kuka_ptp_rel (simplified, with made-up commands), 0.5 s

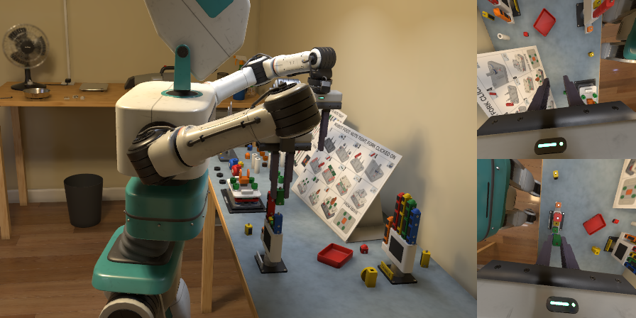R joints 117 20 -95 114 -65 84 -10, 325 -30 1066, 1 -1 -100, 98 21 0, 20. L joints 111 47 -87 102 -72 105 -20, 430 221 1118, 0 0 -100, -98 -22 0, 36. Torso joints 389. Base. Camera 242 -1217 1553, -2 95 -32, 100 4 5

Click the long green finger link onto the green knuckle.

R: PTP_REL {A1 0.17, A2 -0.67, A3 0.37, A4 0.58, A5 0.01, A6 -0.16, A7 0.43}
R: GRIP(0.4)
L: PTP_REL {A1 0.00, A2 0.09, A3 0.01, A4 0.07, A5 0.01, A6 -0.01, A7 -0.01}
